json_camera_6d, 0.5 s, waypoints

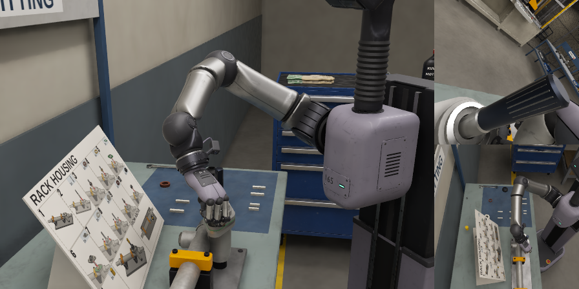R -6 159 902, 0 95 31, 59 25 -77, 0, tips 15 29 89, 16 46 91, 6 37 55, -9 34 50. Base. Camera 572, -1 -95 -31
{"arm": {"position": [-0.006, 0.159, 0.902], "rotation": [0.808, -0.188, 0.558, 0.589, 0.249, -0.769], "gripper": 0.000, "thumb": [0.015, 0.029, 0.089], "index": [0.016, 0.046, 0.091], "middle": [0.006, 0.037, 0.055], "ring": [-0.009, 0.034, 0.050]}, "base": [0.000, 0.000, 0.000]}

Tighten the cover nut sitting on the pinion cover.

{"arm": {"position": [-0.006, 0.159, 0.902], "rotation": [0.807, -0.188, 0.560, 0.590, 0.249, -0.768], "gripper": 0.011, "thumb": [0.014, 0.023, 0.090], "index": [0.015, 0.055, 0.091], "middle": [0.006, 0.037, 0.060], "ring": [-0.009, 0.034, 0.053]}, "base": [0.000, 0.000, 0.000]}
